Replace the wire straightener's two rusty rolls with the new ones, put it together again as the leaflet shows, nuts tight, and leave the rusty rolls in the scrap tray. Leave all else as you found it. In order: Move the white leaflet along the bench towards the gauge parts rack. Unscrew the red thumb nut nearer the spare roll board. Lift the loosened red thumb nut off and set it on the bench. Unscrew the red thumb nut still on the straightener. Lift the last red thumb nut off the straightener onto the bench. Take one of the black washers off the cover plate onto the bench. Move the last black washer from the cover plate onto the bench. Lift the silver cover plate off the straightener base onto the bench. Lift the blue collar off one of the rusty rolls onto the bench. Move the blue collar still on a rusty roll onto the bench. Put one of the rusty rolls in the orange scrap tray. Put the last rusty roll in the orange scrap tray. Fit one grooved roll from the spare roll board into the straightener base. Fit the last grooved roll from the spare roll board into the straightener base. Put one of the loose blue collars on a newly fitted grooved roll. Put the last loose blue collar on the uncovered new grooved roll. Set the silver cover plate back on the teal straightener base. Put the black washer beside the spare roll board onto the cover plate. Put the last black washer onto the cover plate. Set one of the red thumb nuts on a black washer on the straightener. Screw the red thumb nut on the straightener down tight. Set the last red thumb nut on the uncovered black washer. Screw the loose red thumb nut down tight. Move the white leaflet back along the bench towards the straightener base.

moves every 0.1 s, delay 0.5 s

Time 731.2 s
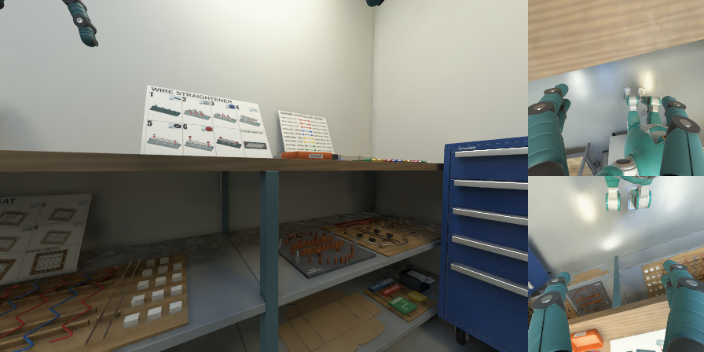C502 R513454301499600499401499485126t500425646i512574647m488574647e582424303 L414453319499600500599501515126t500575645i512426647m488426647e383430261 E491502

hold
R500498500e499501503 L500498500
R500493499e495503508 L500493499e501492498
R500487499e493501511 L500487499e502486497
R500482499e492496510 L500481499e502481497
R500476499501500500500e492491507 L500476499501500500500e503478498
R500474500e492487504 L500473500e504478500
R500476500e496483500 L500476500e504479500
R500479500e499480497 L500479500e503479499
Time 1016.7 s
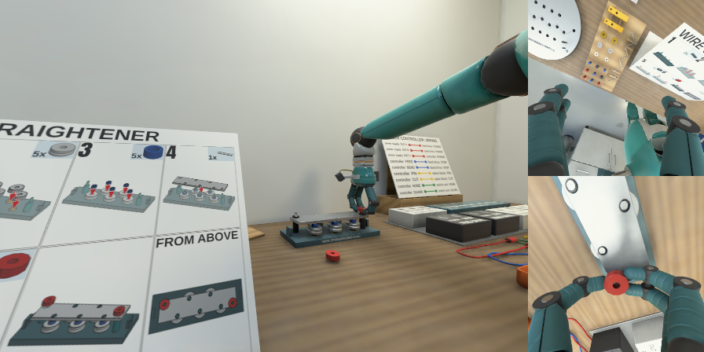C502 R577539390501600501525499597020t500480629i512518630m488516630e601464321 L384461254499600499575501566126t500575645i512426647m488426647e398436189 E459502

R499500501501560500500
R500500501500560500500
R500500500500560500500
R500500500500557499500
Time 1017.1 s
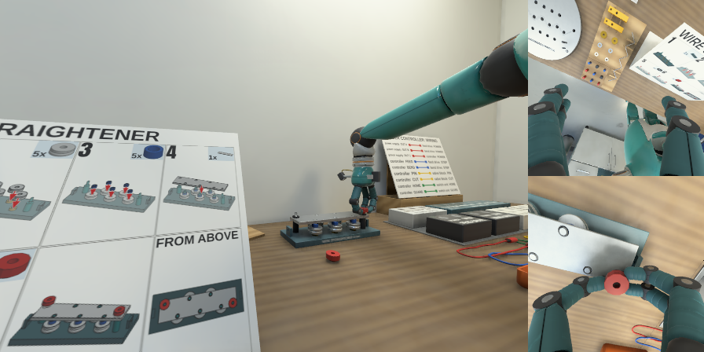C502 R577539390500600500591500541020t500480629i512518630m488517630e600464322 L384461254499600499575501566126t500575645i512426647m488426647e398436190 E459502

R500500500500536499500
R500500500500513500500
Rt500504498i500496498m500497498
Rt500503498
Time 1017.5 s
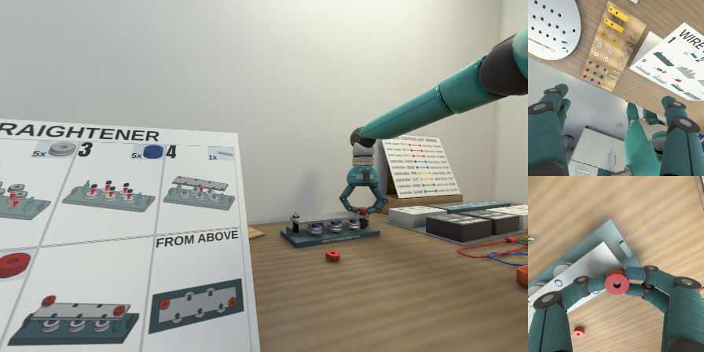C502 R576539391500600499589500454020t500481629i512518631m488517630e600464322 L384460254499600499575501566126t500575645i512426647m488426647e398436190 E459502

Rt500502499i500497499m500498499
R500500500500497500500t500501500i500499500m500499500
R500500500500492500500t500499500i500501500m500501500
R500500500500477500500t500498500i500502500m500502500
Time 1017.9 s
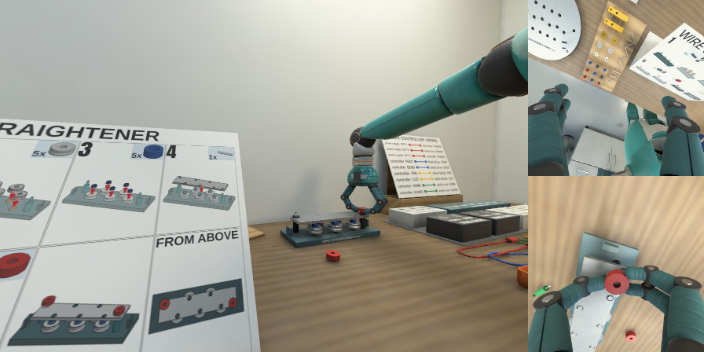C502 R577539391500600499562500421020t500480629i512519631m488517630e600464322 L384460254499600499575501566126t500575645i512426647m488426647e398436189 E459502

R500500500500461500500t500497500i500503500m500503500e499497499
R500500500500449500500t500497500i500503500m500504500
R500500500500443500500
R501501500499440499500
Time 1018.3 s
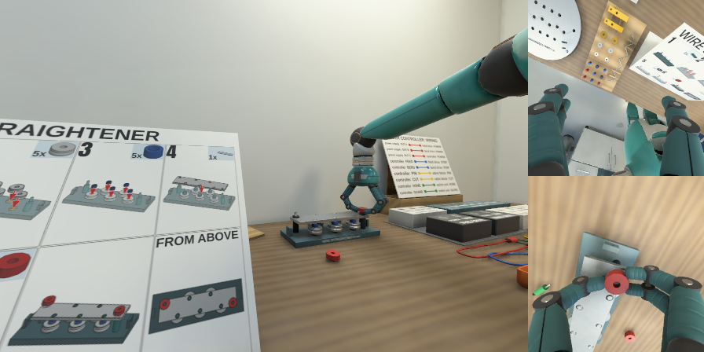C502 R577539391500600499566500425022t500479630i512519631m488517630e600464322 L384460254499600499575501566126t500575645i512426647m488426647e398436189 E459502

R500500500499440500500m500501500
R499500500499440500500m500501500
R500500500500439500500
R500500500500439501500
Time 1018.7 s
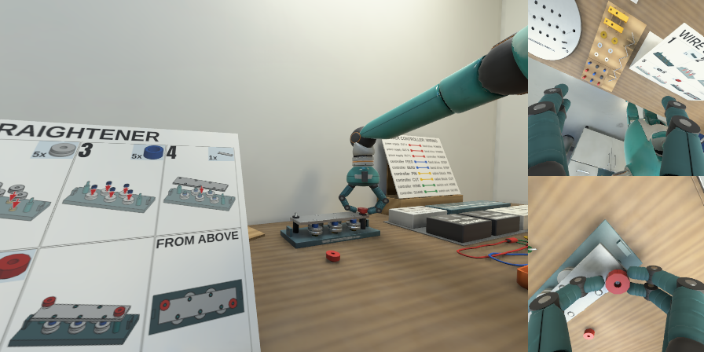C502 R577540391500600500600500496029t500476630i512523631m488521630e600464322 L384461254499600499575501566126t500575645i512426647m488426647e398436189 E459502

R501500500499440501500
R501500500499440500500
R500500500500440500500e498497501
R500500499500440500500
